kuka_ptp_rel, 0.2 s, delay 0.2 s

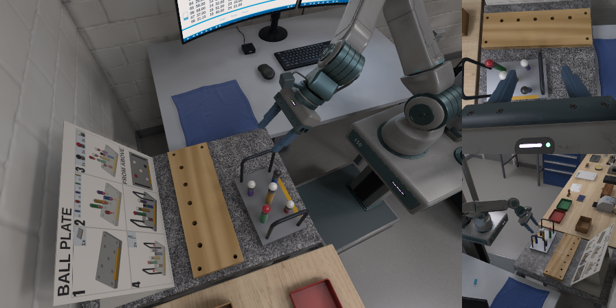R joints 82 50 103 120 101 -54 54, 560 -83 1135, 61 -2 -79, -4 -100 -1, 70. Torso joints 549. Camera 793 221 1643, -20 -49 -85, -92 40 -2

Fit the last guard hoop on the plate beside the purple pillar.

END
